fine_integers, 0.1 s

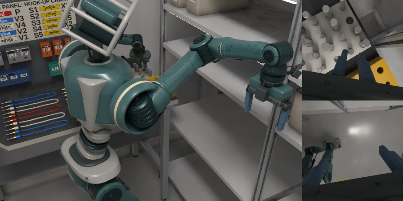R 317 -490 366, 0 0 -100, 0 -100 0, 110. L 527 464 93, 33 26 -91, 61 -79 0, 23. Base. Camera -423 -935 936, 49 68 -54, 81 -59 -1
31730,-48998,36563,31413,6,5,11000,52716,46371,9323,-27832,-9497,-6078,2310,0,0,0

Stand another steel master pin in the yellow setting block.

31720,-48994,36520,31409,2,-1,11000,54109,49902,8720,-27788,-9494,-6141,2310,-2,-7,-3
